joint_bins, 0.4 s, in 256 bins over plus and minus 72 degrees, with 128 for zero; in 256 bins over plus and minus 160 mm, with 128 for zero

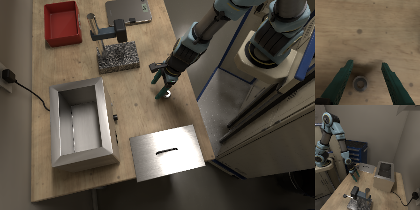R joints 19 27 -27 140 126 14 58, 473 -422 48, 29 -27 -92, -70 -72 -1, 60. Torso joints 734. Camera 812 -225 800, -35 -19 -92, -53 85 3

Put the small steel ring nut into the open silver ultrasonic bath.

123 131 127 135 130 130 128 191 128
